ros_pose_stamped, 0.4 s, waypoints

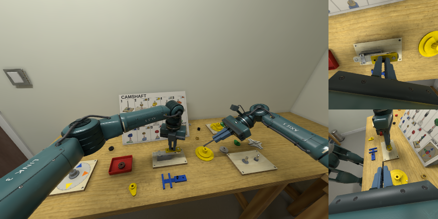R 500 -243 964, -12 81 -58, 99 14 -1, 4. L 512 -46 901, 0 0 -100, -22 -98 0, 9. Base. Camera 121 -1 1311, 89 -1 -46, -1 -100 0
right_pose: {position: {x: 0.5002, y: -0.2425, z: 0.9641}, orientation: {x: -0.584, y: -0.669, z: -0.299, w: 0.350}}
right_gripper: {position: 0.0044}
left_pose: {position: {x: 0.5123, y: -0.0456, z: 0.9013}, orientation: {x: 0.994, y: -0.111, z: 0.000, w: 0.001}}
left_gripper: {position: 0.0090}
base: {forward: 0.0000, left: 0.0000, turn_left: 0.000}

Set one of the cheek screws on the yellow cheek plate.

right_pose: {position: {x: 0.5000, y: -0.2424, z: 0.9643}, orientation: {x: -0.584, y: -0.669, z: -0.300, w: 0.350}}
right_gripper: {position: 0.0004}
left_pose: {position: {x: 0.5114, y: -0.0455, z: 0.9013}, orientation: {x: 0.939, y: -0.344, z: 0.000, w: 0.001}}
left_gripper: {position: 0.0066}
base: {forward: 0.0000, left: 0.0001, turn_left: 0.000}
